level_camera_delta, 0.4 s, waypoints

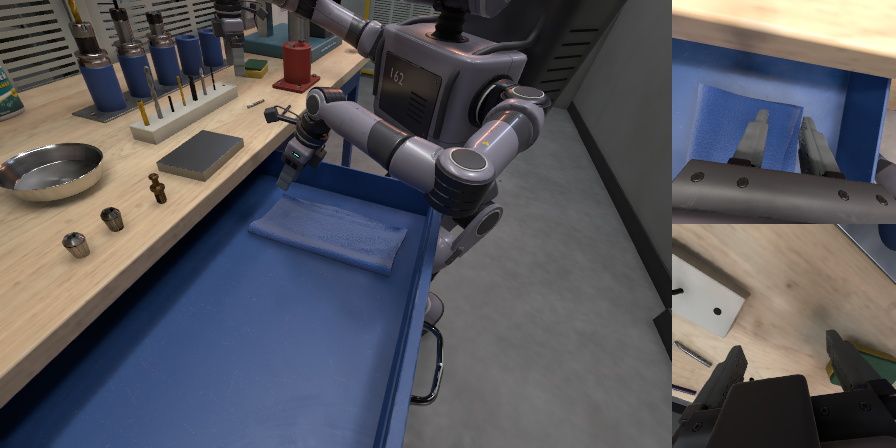R -271 299 1012, 0 100 0, -43 0 90, 94. L -84 430 642, -39 91 13, 34 1 94, 37. Camera 1260, 4 66 75, 100 -6 0

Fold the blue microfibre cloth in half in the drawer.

L478538522505500516472
